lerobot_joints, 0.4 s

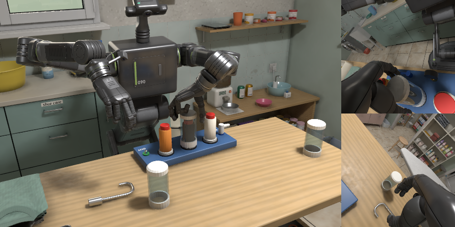R joints 132 51 -115 88 -77 58 -165, 581 -272 203, 0 0 -100, 94 34 0, 50, tips 15 14 124, 24 79 126, 6 80 125, -10 40 66, -21 39 59. L joints 99 4 -76 46 121 -103 -85, 515 -23 142, 0 0 -100, 72 69 -1, 80, tips 15 1 124, 24 -95 126, 6 -94 126, -10 -40 66, -22 -39 60. Torso joints 230. Camera 1400 -473 576, -85 37 -39, 41 91 -3
{"right_j1.pos": 131.7, "right_j2.pos": 51.1, "right_j3.pos": -115.4, "right_j4.pos": 87.9, "right_j5.pos": -77.4, "right_j6.pos": 58.5, "right_j7.pos": -165.0, "right_grip.pos": 52, "right_thumb_x.pos": 15.0, "right_thumb_y.pos": 14.4, "right_thumb_z.pos": 124.4, "right_index_x.pos": 23.7, "right_index_y.pos": 79.4, "right_index_z.pos": 125.6, "right_middle_x.pos": 6.4, "right_middle_y.pos": 79.7, "right_middle_z.pos": 125.0, "right_ring_x.pos": -9.9, "right_ring_y.pos": 40.1, "right_ring_z.pos": 66.0, "right_little_x.pos": -21.2, "right_little_y.pos": 39.1, "right_little_z.pos": 59.5, "left_j1.pos": 99.5, "left_j2.pos": 3.6, "left_j3.pos": -75.7, "left_j4.pos": 45.9, "left_j5.pos": 120.8, "left_j6.pos": -102.7, "left_j7.pos": -85.4, "left_grip.pos": 84, "left_thumb_x.pos": 15.1, "left_thumb_y.pos": 1.0, "left_thumb_z.pos": 124.4, "left_index_x.pos": 23.5, "left_index_y.pos": -94.6, "left_index_z.pos": 125.6, "left_middle_x.pos": 6.0, "left_middle_y.pos": -94.2, "left_middle_z.pos": 125.7, "left_ring_x.pos": -9.8, "left_ring_y.pos": -40.4, "left_ring_z.pos": 65.9, "left_little_x.pos": -21.6, "left_little_y.pos": -39.4, "left_little_z.pos": 59.5, "t1.pos": 230.3}

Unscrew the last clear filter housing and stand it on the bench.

{"right_j1.pos": 131.7, "right_j2.pos": 51.1, "right_j3.pos": -115.3, "right_j4.pos": 87.9, "right_j5.pos": -77.4, "right_j6.pos": 58.5, "right_j7.pos": -165.0, "right_grip.pos": 52, "right_thumb_x.pos": 15.0, "right_thumb_y.pos": 14.4, "right_thumb_z.pos": 124.4, "right_index_x.pos": 23.6, "right_index_y.pos": 78.9, "right_index_z.pos": 125.6, "right_middle_x.pos": 6.4, "right_middle_y.pos": 79.8, "right_middle_z.pos": 125.0, "right_ring_x.pos": -9.9, "right_ring_y.pos": 40.0, "right_ring_z.pos": 66.7, "right_little_x.pos": -20.9, "right_little_y.pos": 38.3, "right_little_z.pos": 59.5, "left_j1.pos": 99.5, "left_j2.pos": 3.5, "left_j3.pos": -75.8, "left_j4.pos": 45.9, "left_j5.pos": 120.7, "left_j6.pos": -102.6, "left_j7.pos": -85.3, "left_grip.pos": 74, "left_thumb_x.pos": 15.2, "left_thumb_y.pos": -5.0, "left_thumb_z.pos": 124.4, "left_index_x.pos": 23.5, "left_index_y.pos": -90.5, "left_index_z.pos": 125.6, "left_middle_x.pos": 6.0, "left_middle_y.pos": -89.2, "left_middle_z.pos": 125.7, "left_ring_x.pos": -9.8, "left_ring_y.pos": -40.6, "left_ring_z.pos": 65.4, "left_little_x.pos": -21.3, "left_little_y.pos": -39.3, "left_little_z.pos": 59.0, "t1.pos": 230.3}
